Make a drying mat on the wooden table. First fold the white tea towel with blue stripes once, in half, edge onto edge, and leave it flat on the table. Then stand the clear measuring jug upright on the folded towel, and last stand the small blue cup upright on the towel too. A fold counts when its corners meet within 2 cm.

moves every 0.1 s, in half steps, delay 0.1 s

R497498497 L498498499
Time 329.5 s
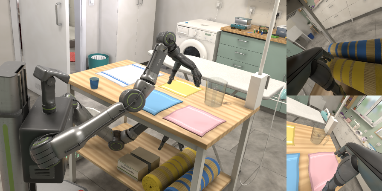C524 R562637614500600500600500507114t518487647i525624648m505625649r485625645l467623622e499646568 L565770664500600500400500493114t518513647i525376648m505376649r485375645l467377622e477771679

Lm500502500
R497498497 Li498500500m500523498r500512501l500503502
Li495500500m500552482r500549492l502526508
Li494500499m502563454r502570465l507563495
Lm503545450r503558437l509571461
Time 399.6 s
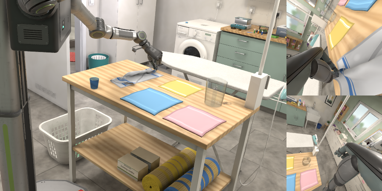C524 R563477615500600500600500507114t518487647i525624648m505625649r485625645l467623622e500486568 L536675773521593531417500556000t518455648i520438650m508447575r488449567l474450561e436603731

L505492491t500518500i498480500m500501512r500504508l501502508
L505478488t499522500i497475500m500500511r500502509l500502505
L505460488t500520501i498478500l500501503
L503442484500498500500t500507500i499492499r500500503l500500502
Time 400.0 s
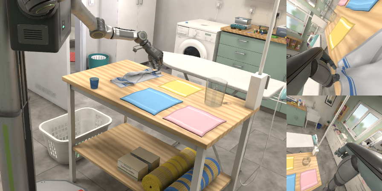C524 R563477615500600500600500507114t518487647i525624648m505625649r485625645l467623622e500486568 L538674772521593531417500556021t518471648i518417650m508448588r488452576l474453568e435603732

L498434475497492500500i500500499r500500502
L484440457494482500500i500502500l500500502
L470454443491472498500l500500502
L457466431489464498500i500501501
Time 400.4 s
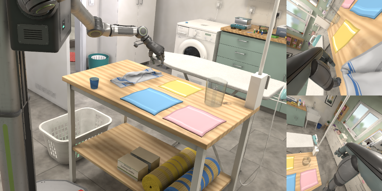C524 R563477615500600500600500507114t518487647i525624648m505625649r485625645l467623622e500486568 L537664767518593531413500550026t518475648i518414649m508448589r488452579l474453570e426603735

L452472427487460497500
L450474423486458498500
L449476421484456497500l501501500
L449476421484456497500
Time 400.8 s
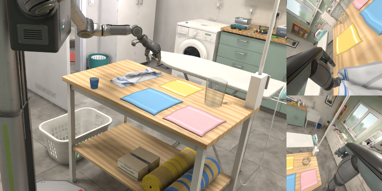C524 R563477615500600500600500507114t518487647i525624648m505625649r485625645l467623622e499486568 L529659754512595528404505527026t518475648i518414649m508448589r488452579l474453571e413606735

L446478422486456498500
L446482422486456498500
L443486422486456498500
L442492423486456498500
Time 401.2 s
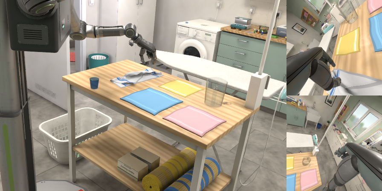C524 R563477615500600500600500507114t518487647i525624648m505625649r485625645l467623622e499486568 L519656740507597522400508500026t518475648i518414649m508448589r488452579l475454571e403611732

L439498424484456500500
L439502424486456501500
L436506424486456501500
L438508422486456501500
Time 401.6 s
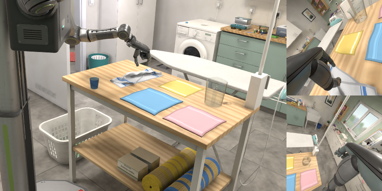C524 R563477615500600500600500507114t518487647i525624648m505625649r485625645l467623622e499486568 L509656727504599515404508472026t518475648i518414649m508448589r488452579l475454571e397619724

L435512422486456501500
L435512422486456501500
L434512424486456501500
L444510433487462500500
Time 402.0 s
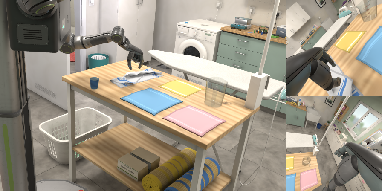C524 R563477614500600500600500507114t518487647i525624648m505625649r485625645l467623622e499486568 L497657713502600507415505447026t518475648i518414649m508448589r488452579l475454571e391630710

L454508447492470501500
L470506464493482502500
hold
hold
